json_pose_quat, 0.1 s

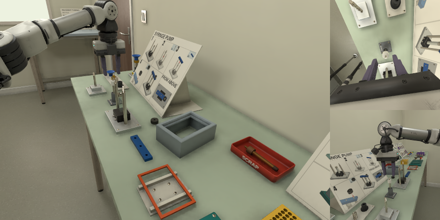R 560 552 139, 0 0 -100, 99 14 0, 42. Base. Camera 483 -264 397, 32 82 -48, 94 -34 3
{"arm": {"position": [0.560, 0.552, 0.139], "rotation": [0.002, -0.654, -0.757, -0.001], "gripper": 0.042}, "base": [0.000, 0.000, 0.000]}

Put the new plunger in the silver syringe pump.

{"arm": {"position": [0.562, 0.552, 0.133]}}
